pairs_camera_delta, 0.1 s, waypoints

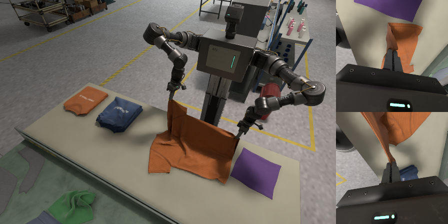R 21 -101 1280, -22 79 57, -54 39 -74, 3. L 471 167 1192, -25 77 58, -51 41 -76, 2. Base. Camera 2016, 2 -70 -72

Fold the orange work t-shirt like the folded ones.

R: position x=-2 y=-3 z=+16 rotation rx=+0.2 ry=+0.4 rz=+0.2 grip=+2 | L: position x=-1 y=-2 z=+13 rotation rx=+0.2 ry=+0.4 rz=+0.4 grip=-1 | base forward=+0 left=+0 turn_left=+0.0
